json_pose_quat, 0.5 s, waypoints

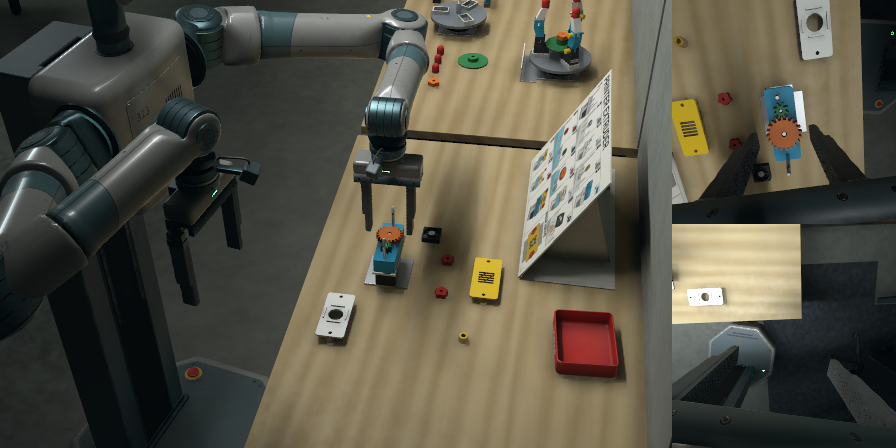R 396 -301 363, 0 0 -100, 0 -100 0, 128. L 507 166 122, 0 0 -100, -98 -19 0, 71. Base. Camera 1051 -1222 1333, -34 70 -63, 92 40 -5
{"right": {"position": [0.396, -0.301, 0.363], "rotation": [0.001, 1.000, -0.001, 0.001], "gripper": 0.128}, "left": {"position": [0.507, 0.166, 0.122], "rotation": [0.002, -0.772, 0.635, 0.001], "gripper": 0.071}, "base": [0.000, 0.000, 0.000]}

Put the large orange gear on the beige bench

{"right": {"position": [0.396, -0.300, 0.363], "rotation": [0.001, 1.000, -0.001, 0.002]}, "left": {"position": [0.507, 0.167, 0.104]}}
